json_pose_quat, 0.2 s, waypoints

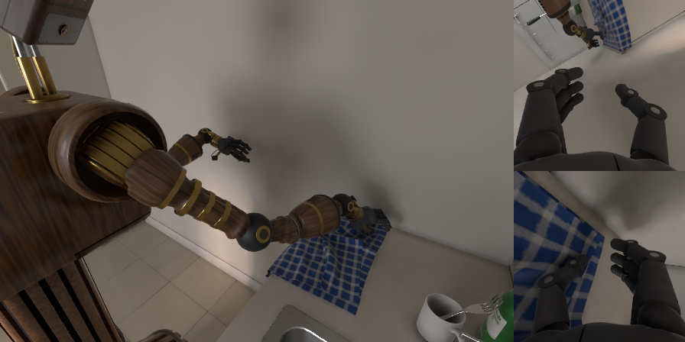R 720 -658 945, 63 -45 -63, 31 -60 74, 33, tips 0 -26 145, 23 25 147, 0 25 147, -23 25 147. L 664 -76 1122, 13 -95 -27, 48 30 -82, 49, tips 0 34 145, 23 -33 147, 0 -32 147, -23 -33 147. Camera -137 -731 1569, 72 53 -45, 59 -81 -2
{"right": {"position": [0.720, -0.658, 0.945], "rotation": [0.348, 0.857, 0.282, 0.255], "gripper": 0.033, "thumb": [0.000, -0.026, 0.145], "index": [0.023, 0.025, 0.147], "middle": [0.000, 0.025, 0.147], "ring": [-0.023, 0.025, 0.147]}, "left": {"position": [0.664, -0.076, 1.122], "rotation": [0.199, 0.163, 0.782, -0.569], "gripper": 0.049, "thumb": [0.000, 0.034, 0.145], "index": [0.023, -0.033, 0.147], "middle": [0.000, -0.032, 0.147], "ring": [-0.023, -0.033, 0.147]}}

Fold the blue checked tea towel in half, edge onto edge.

{"right": {"position": [0.717, -0.666, 0.943], "rotation": [0.351, 0.858, 0.277, 0.253], "gripper": 0.038, "thumb": [0.000, -0.031, 0.146], "ring": [-0.023, 0.024, 0.147]}, "left": {"position": [0.665, -0.077, 1.122], "middle": [0.000, -0.033, 0.147]}}
